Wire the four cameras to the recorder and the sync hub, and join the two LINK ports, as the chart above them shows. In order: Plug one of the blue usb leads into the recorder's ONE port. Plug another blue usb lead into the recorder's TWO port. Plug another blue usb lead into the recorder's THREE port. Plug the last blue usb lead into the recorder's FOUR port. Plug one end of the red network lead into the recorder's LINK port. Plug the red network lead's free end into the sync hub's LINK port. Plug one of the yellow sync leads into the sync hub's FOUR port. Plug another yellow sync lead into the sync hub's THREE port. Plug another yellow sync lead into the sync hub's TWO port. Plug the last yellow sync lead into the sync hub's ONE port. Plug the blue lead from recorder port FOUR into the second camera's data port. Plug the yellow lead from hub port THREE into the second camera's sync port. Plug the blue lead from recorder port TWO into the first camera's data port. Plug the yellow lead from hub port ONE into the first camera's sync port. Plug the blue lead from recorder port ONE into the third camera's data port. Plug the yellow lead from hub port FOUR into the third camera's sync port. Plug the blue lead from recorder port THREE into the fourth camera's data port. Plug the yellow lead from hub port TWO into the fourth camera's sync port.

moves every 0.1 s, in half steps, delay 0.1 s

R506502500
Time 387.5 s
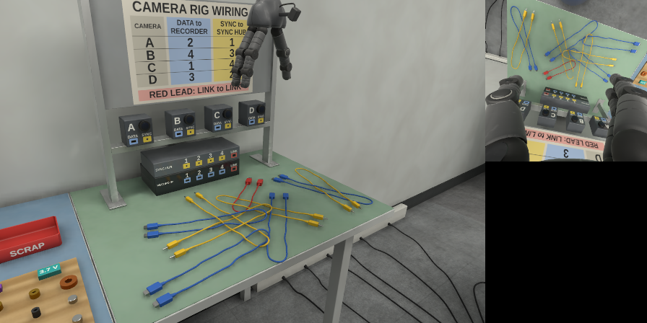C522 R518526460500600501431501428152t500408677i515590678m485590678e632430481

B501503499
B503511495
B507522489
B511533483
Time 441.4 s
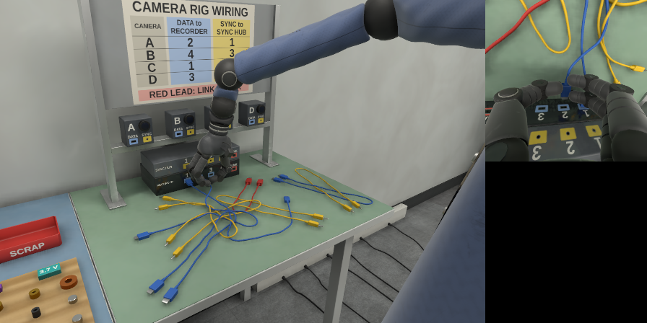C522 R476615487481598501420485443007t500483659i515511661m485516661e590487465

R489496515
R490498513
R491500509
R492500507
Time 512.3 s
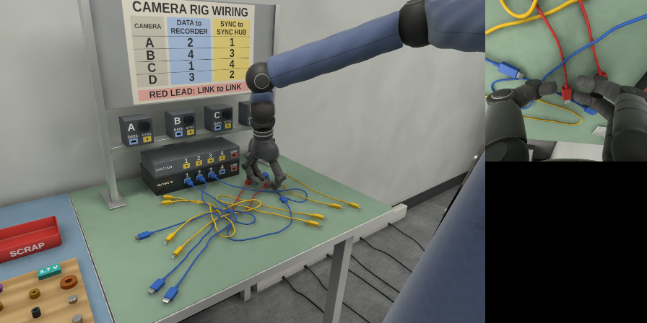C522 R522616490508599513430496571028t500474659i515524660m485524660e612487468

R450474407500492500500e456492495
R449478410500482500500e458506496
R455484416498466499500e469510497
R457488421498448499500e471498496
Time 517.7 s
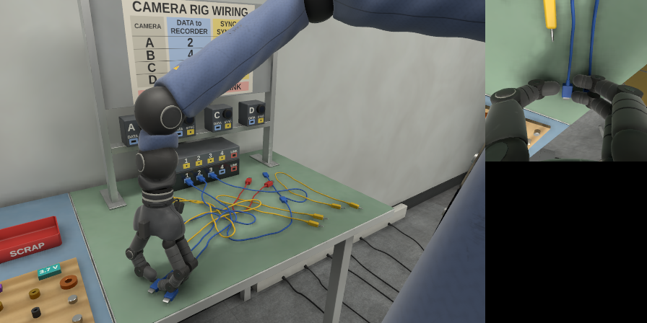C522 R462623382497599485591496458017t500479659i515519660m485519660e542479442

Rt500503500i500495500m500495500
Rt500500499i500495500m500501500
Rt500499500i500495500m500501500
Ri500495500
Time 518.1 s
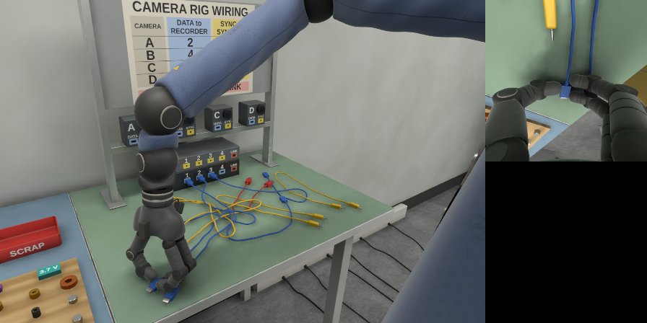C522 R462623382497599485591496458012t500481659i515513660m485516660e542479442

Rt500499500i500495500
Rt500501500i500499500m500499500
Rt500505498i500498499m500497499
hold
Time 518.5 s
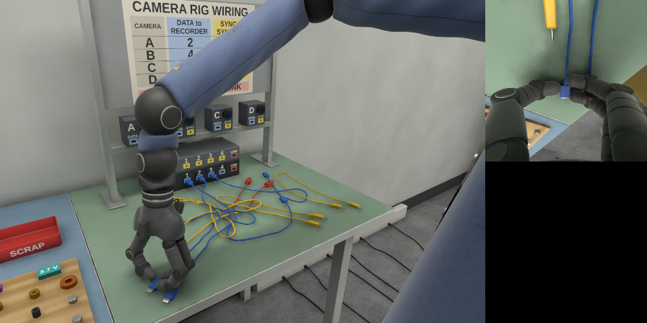C522 R462623382497599485591496458011t500479659i515510660m485517660e542479442

Rm500497499
hold
hold
R499496497
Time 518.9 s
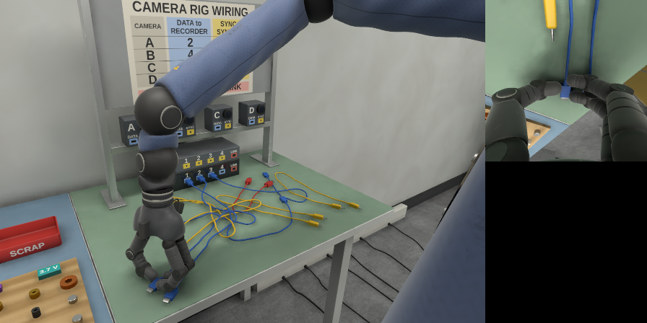C522 R462623382497599485591496458009t500481659i515510660m485516660e542479442

R499490497
R498482499
R497474501e503484499
R497466501t500504498i500497498m500496498e506476501
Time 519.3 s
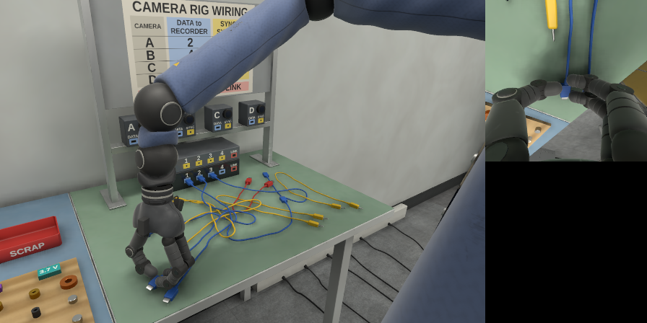C522 R461620383497599485591496458009t500482658i515510660m485516660e543478442

R497464501e508476502
R497476501t500505498i500496498e503486499
R498492499500500500500
Rt500507497i500495498m500495498
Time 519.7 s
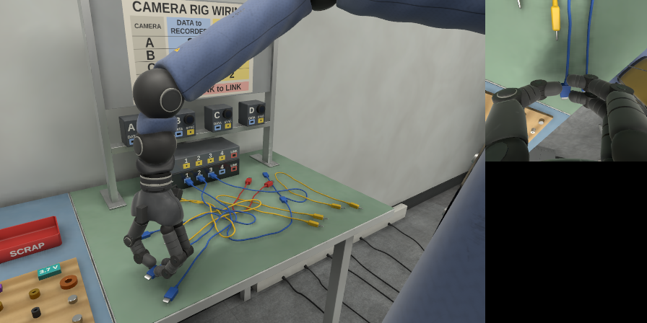C522 R461615383497599485591496458008t500482659i515510660m485516660e544473442

hold
Rt500508496i500494497m500493497
hold
R506488505500508500500
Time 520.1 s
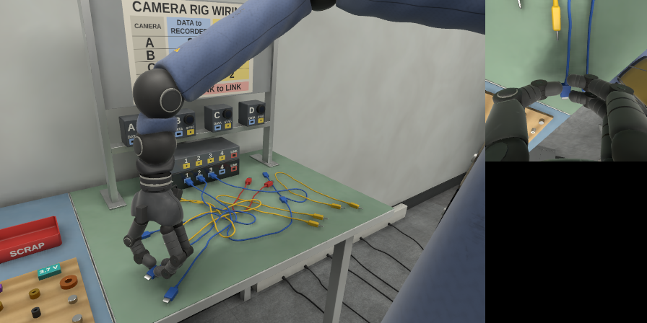C522 R461615383497599485591496458008t500482659i515510661m485516661e544473442

R517470521500520500500t500509495i500492496m500492496
R529450542500532500500
R540436558500544500500
R546428567499554497500t500511494i500491495m500491495
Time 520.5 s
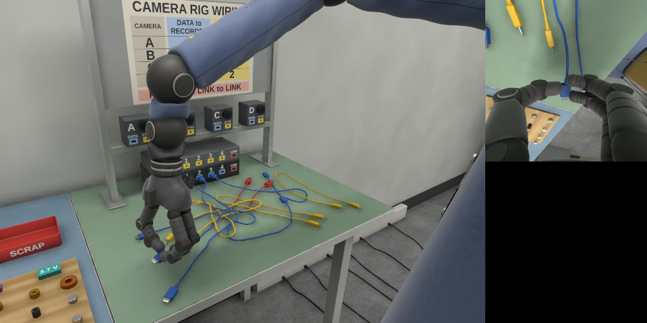C522 R465607390494599486581497442008t500482659i515510661m485516661e551470447

R548426577497558497500e595464537
R546426587497560497500
R545432593497560497500t500512494i500490495m500489495
R543442599497560497500
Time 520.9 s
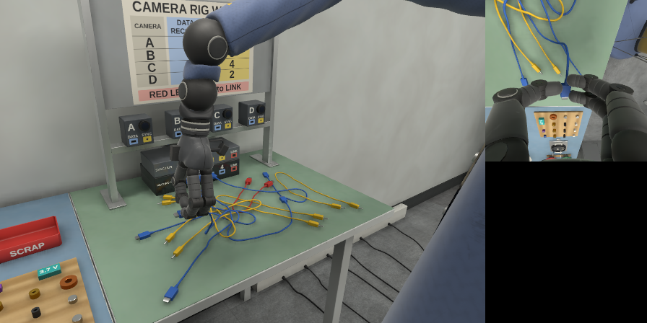C522 R477590411489599488544494410008t500483659i515510661m485516661e579461457

R542452605497560497500t500513492i500489494m500488494
R542464610497560497500e587496520
R541476611496558498500t500515491i500488493m500487493e582502518
R541492613496560498500e578516518
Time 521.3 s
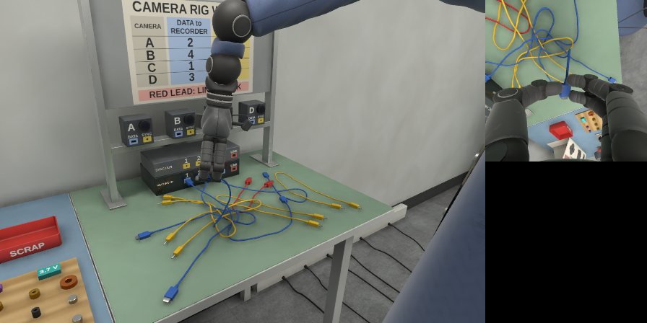C522 R486582435485599491500491400008t500483659i515510661m485516661e599460462

R542508614496564498500e573528518
R539522612496566500500t500516490i500487492m500486493e565538517
R536532613497566501500
R532544607497562501500
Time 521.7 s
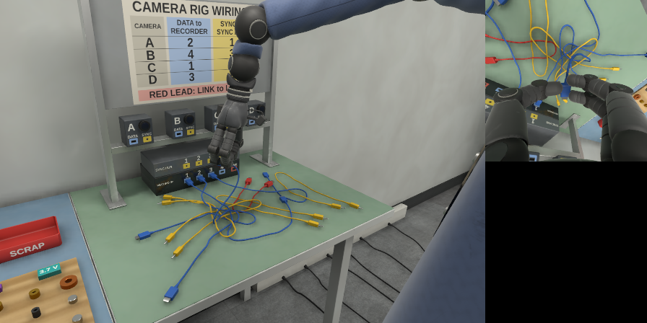C522 R495587460482598495453487413008t500483659i515510661m485516661e613467465

R525554604499556502500t500517489i500486491m500485492
R516564600499546502500e511556509
R505570595501536503500e497552507
R496570586502526501500
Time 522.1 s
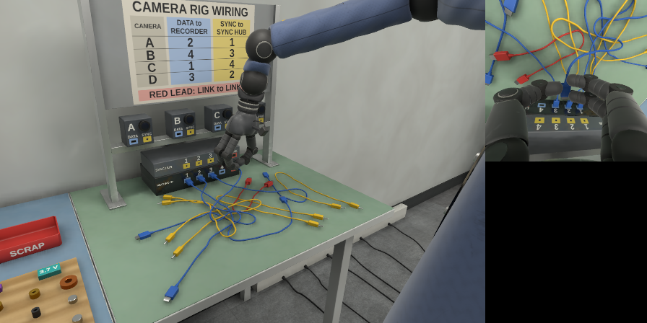C522 R499601483480598499425484435007t500483659i515510661m485516661e617478467

R489568572502520501500
R484558554502512501500
R484546541504506502500
R487528525504502502500
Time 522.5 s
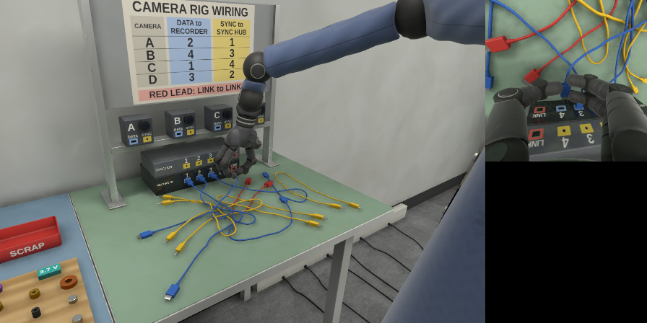C522 R497614497480598501419484444007t500483659i515510661m485516661e611488468

R494510508
hold
hold
hold
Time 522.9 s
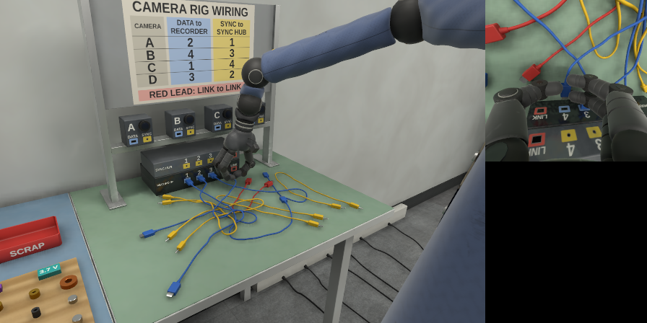C522 R496616498480598502419484444007t500483659i515510661m485516661e610489468

hold
hold
R497498497
hold
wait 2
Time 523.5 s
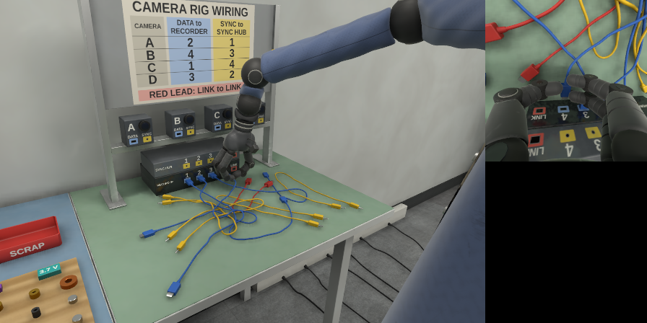C522 R496616498480598502419484444007t500483659i515510661m485516661e610489468

R499496497
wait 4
R501496498
hold
hold
hold
R495494506501500498500
R488490517500502496500
R485492519
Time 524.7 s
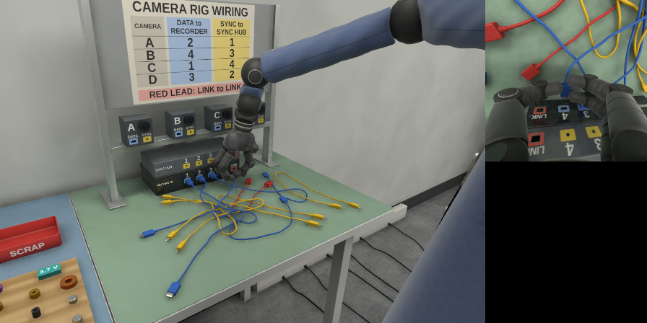C522 R495616499480598502419485444007t500483659i515510661m485516661e609489468

R488496517501500498500e473498496
R492498512
R493496510
R495500506
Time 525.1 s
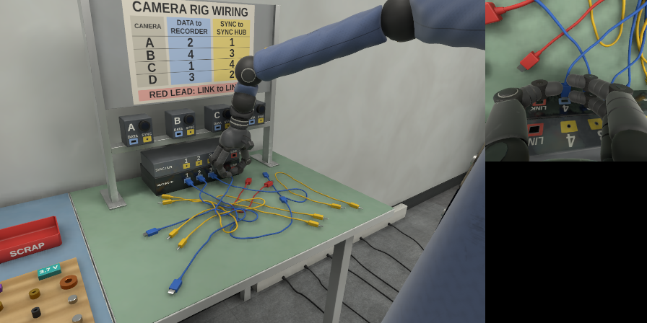C522 R493615503482598502418486444007t500483659i515510661m485516661e603488467

R494502504
R496502505
R496498505
R496496505
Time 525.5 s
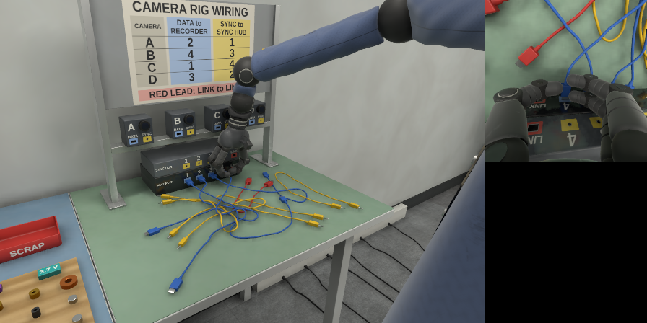C522 R492616504482598502418486444007t500483659i515510661m485516661e602489467

R495496506
hold
hold
hold
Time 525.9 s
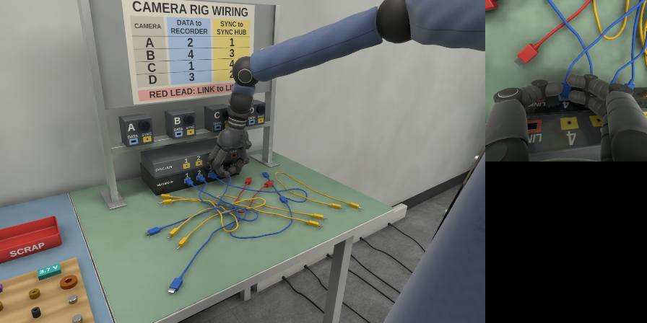C522 R491616505482598502418486444007t500483659i515510661m485516661e601489467

R498496505
R494496508
R493496510
R493496510
hold
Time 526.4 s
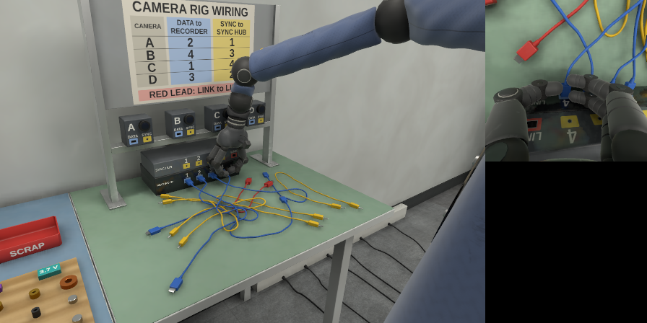C522 R490616506482598502418486444007t500483659i515510661m485516661e600489467

hold
R500494500
R502494496
R502496495
hold
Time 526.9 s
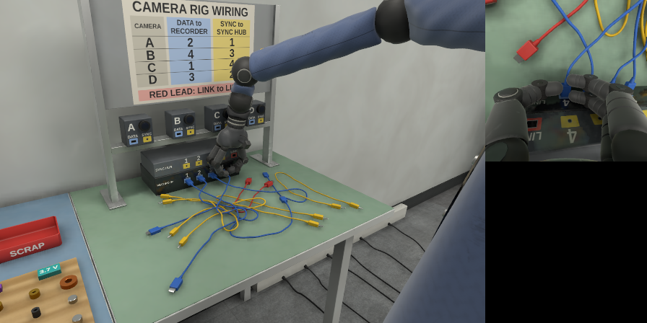C522 R490616506482598502418486444007t500483659i515510661m485516661e601489467

hold
Rt500515490i500488492m500486492
Rt500506496i500498496m500495496
Rt500495500i500510498m500505498
Rt500491499i500512499m500508499
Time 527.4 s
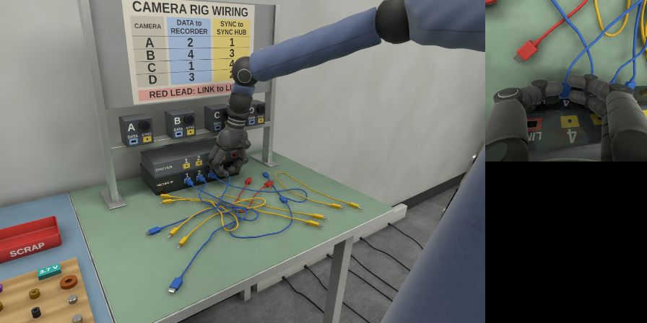C522 R491616506482598502418486444009t500483659i515512659m485517660e601489467

Rt500490500i500514501m500509500
Rt500494500i500508501m500506501
Rt500499500i500503500m500502500
hold
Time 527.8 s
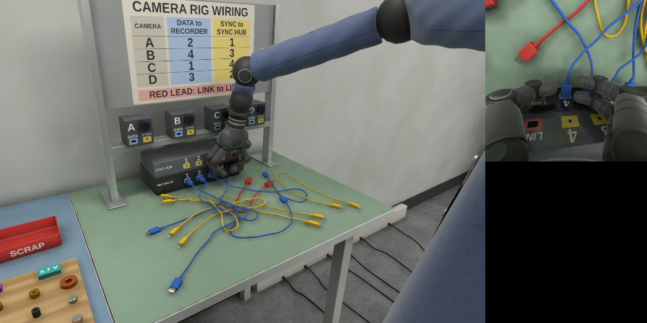C522 R491616506482598502418486444028t500474659i515524660m485525660e601489467

R501496498
hold
hold
hold
R507484485500504500500
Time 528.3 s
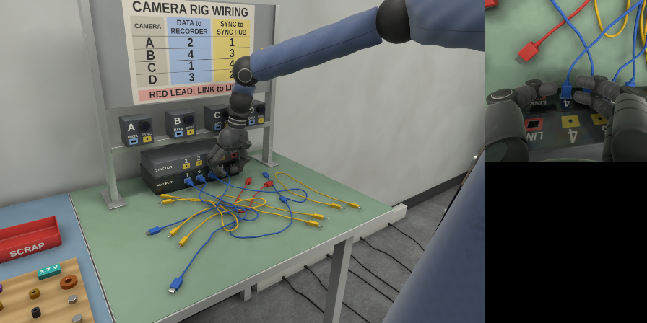C522 R491616506482598502418486444027t500474659i515524660m485524660e601489467

R517470473501512498500
R526460461503528497500
R533460456504544495500e530484503
R543460458503560493500e522480501
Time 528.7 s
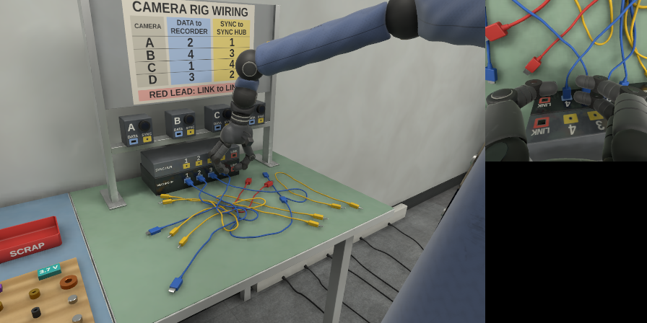C522 R496609499484598508409488461027t500474659i515524660m485524660e609485467

R550462468502570490500
R551478495502568490500
R545494521502560492500
R534516531499544493500
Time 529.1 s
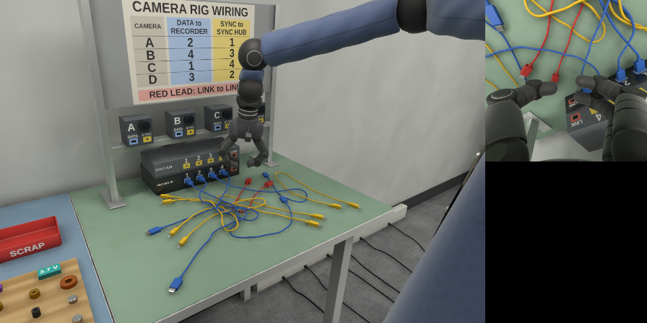C522 R507604498495599515401494509027t500474659i515524660m485524660e612484468

R518528528498528495500
R506520516502514496500
hold
hold
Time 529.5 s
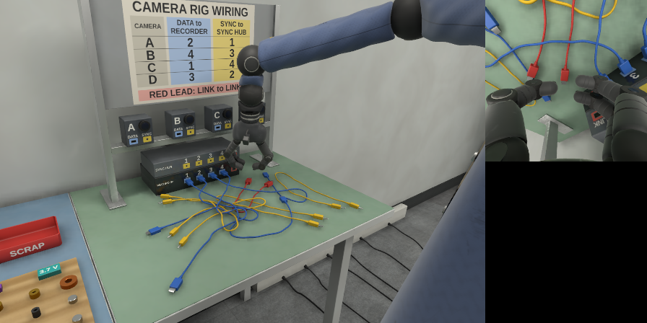C522 R510608502500599515403496522027t500474659i515524660m485524660e610487468

hold
hold
hold
hold
R498518495500504500500e489510499
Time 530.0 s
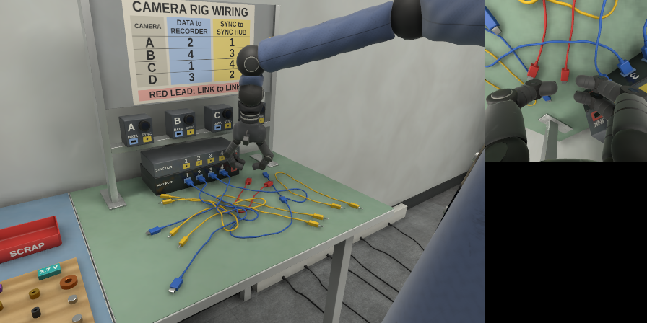C522 R510608502500599516403496522027t500474659i515524660m485524660e609487468

R498538490500506500500
R498548490500506500500
R498546495500504500500
R499536497
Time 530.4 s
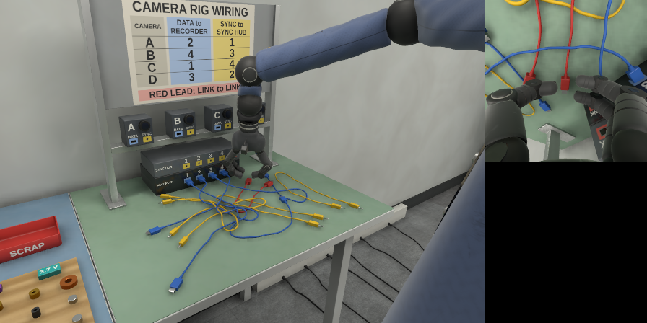C522 R509618501501599515403497526027t500474659i515524660m485524660e607492468

R500524496
R499510497
hold
hold
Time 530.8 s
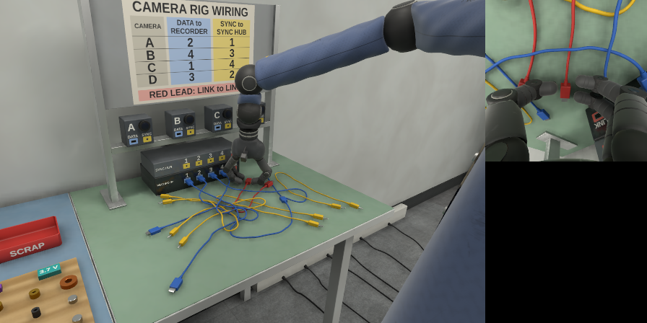C522 R509622501501599515404497526027t500474659i515524660m485524660e606494468

Ri500500501
hold
hold
hold
R499498497t500504500i500496500m500496500
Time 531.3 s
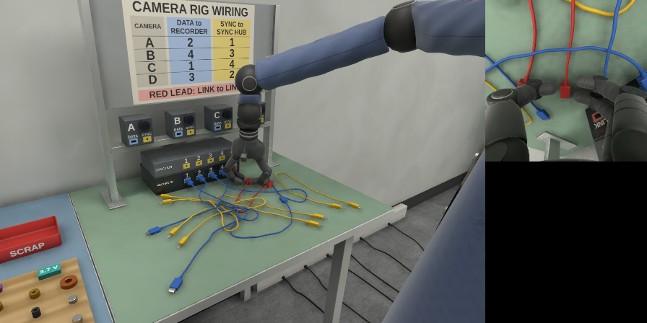C522 R509622501500599515404496526027t500474659i515524660m485524660e607494468

R499500497t500505500i500495500m500495500
Ri500495500m500495500
Rt500503500i500495500m500495500
Rt500503500i500495500m500495500
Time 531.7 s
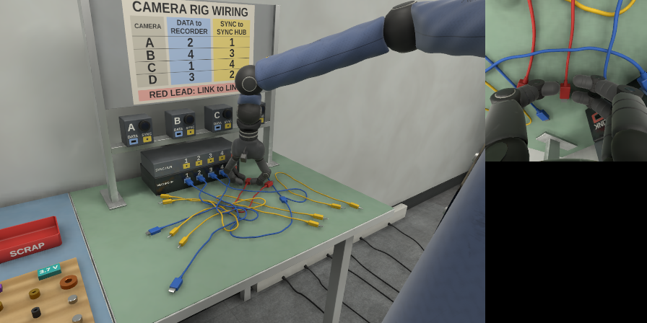C522 R509622501500599515404496526018t500479659i515519660m485520660e606495468

Rt500503500i500495500m500495500
Rt500500499i500494500m500498500
Rt500498500i500494500m500501500
Ri500494500
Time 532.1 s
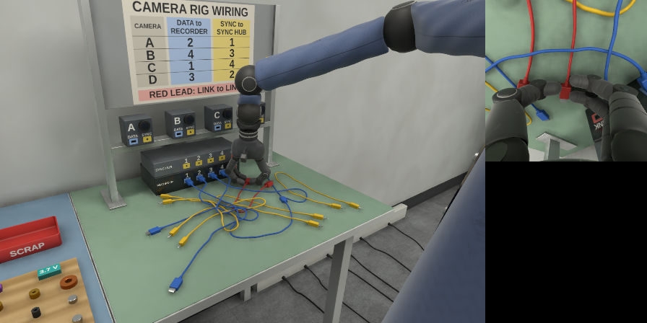C522 R509622501501599515403497526012t500480659i515513661m485516661e606495468

Ri500494499
Ri500494500
Ri500494500
Rt500505498i500498498m500497498
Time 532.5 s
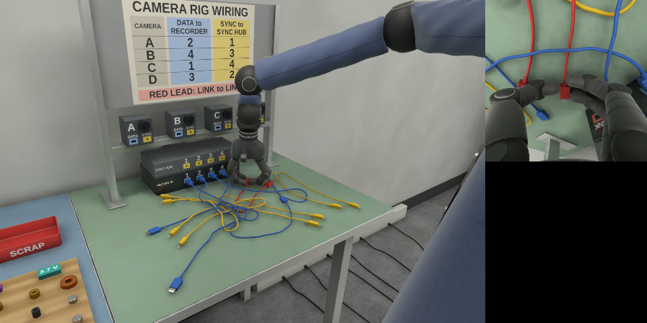C522 R509622501501599515403497526011t500478659i515507661m485518660e606495468

Rt500512495i500494495m500492496
Rt500517491i500489492m500487494
Rt500517491i500487492m500486494
R499494497
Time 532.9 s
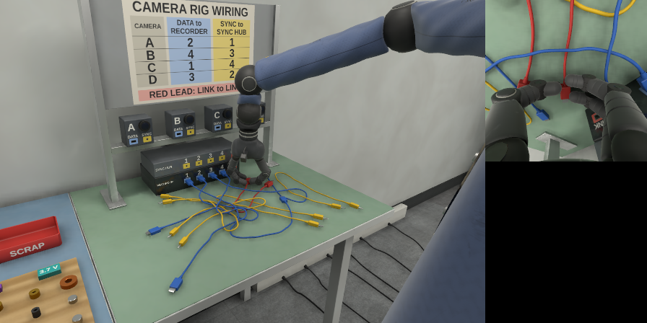C522 R509622501501599515403497526008t500481659i515507660m485516659e606495468

R500490496
R502482495t500517490i500485491m500487494
R503472493
R504464491
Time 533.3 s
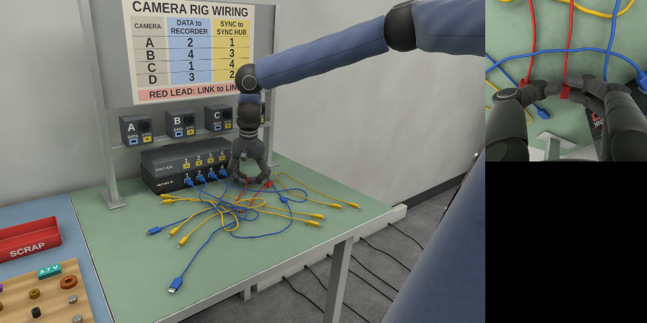C522 R510620500500599515403496526007t500482659i515508661m485515660e608493468

R505462489e504480500
R504476491t500518489i500484490m500486493
hold
hold
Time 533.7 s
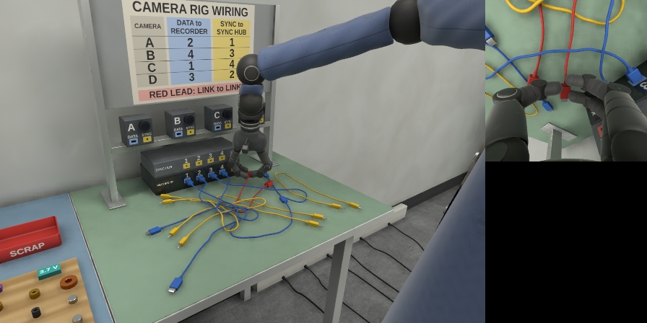C522 R510614499500599516403496526007t500482659i515508662m485515660e609489468

R498496499
hold
hold
R500498496501480503500
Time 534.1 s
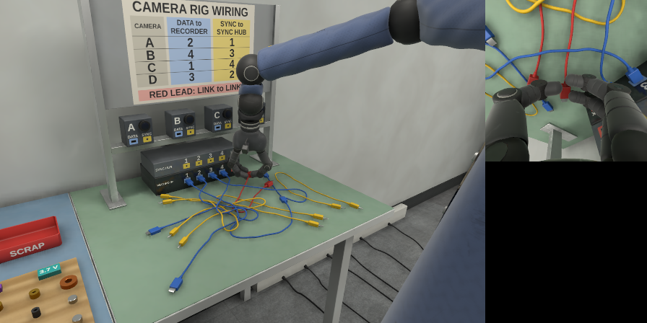C522 R510614499501599515403497526007t500482659i515508662m485515660e609490468

R502500495499460506500
R499502502498442508500
R493502510499430511500e539500502
R490500513499428513500e530494501
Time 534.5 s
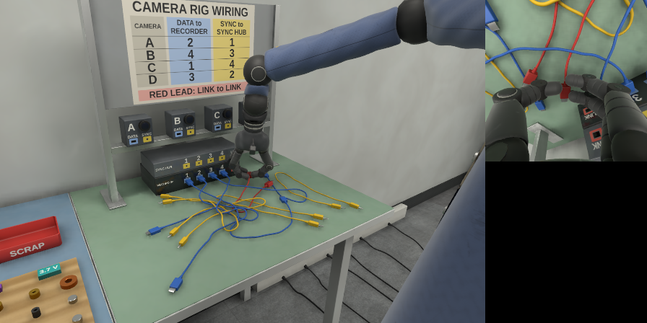C522 R510615499492599513401492493007t500482659i515508662m485515660e616489468

R489498515497430512500
R489500515496442509500
R489498515498458505500
R493498510498478504500
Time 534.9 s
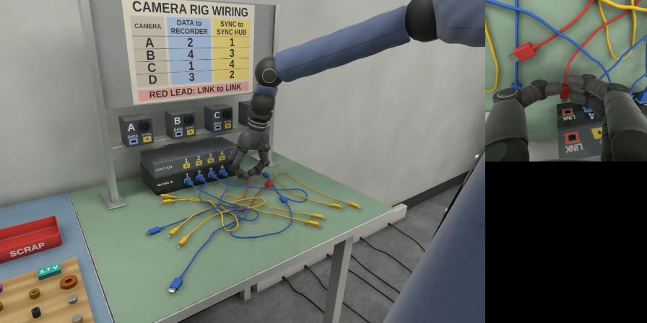C522 R507616503481598504415485449007t500482659i515508662m485515660e619488468

hold
hold
hold
hold
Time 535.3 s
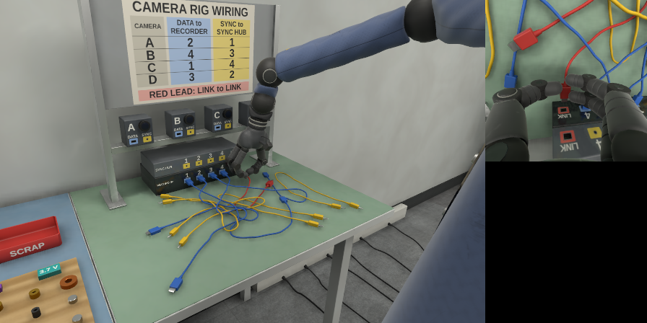C522 R507616504479598502419484444007t500482659i515508662m485515660e619488468

hold
hold
R493494506500498500500
R487494514
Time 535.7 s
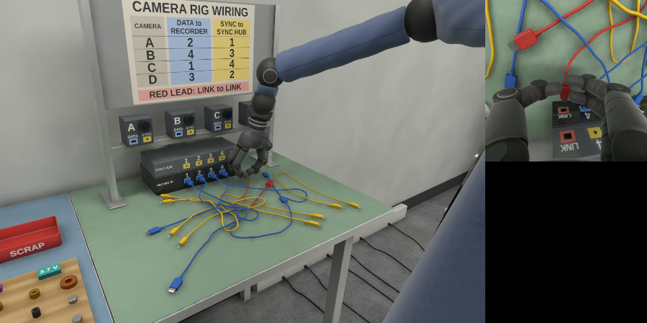C522 R507616504479598502419484444007t500482659i515508662m485515660e619488468

R484494517499498497500
R486496516
R490498513
R494498508502500501500
